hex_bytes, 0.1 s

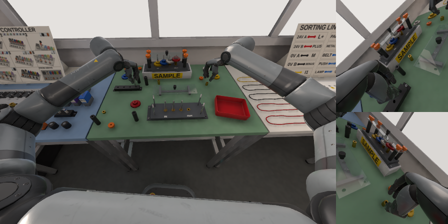R 242 390 575, 0 100 -1, -43 1 90, 21, tips 17 28 123, 25 66 125, 6 65 124, -13 40 67. L -192 378 537, 0 100 0, -35 0 -94, 14, tips 17 -31 124, 25 -62 125, 6 -62 125, -13 -40 67. Base. Camera 1250, 0 78 62, 100 0 0

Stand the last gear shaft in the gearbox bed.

800800800800800800C81800800800800800800800800800800800800800800800800800800ED68007D2800801820800800820800800800800800800800
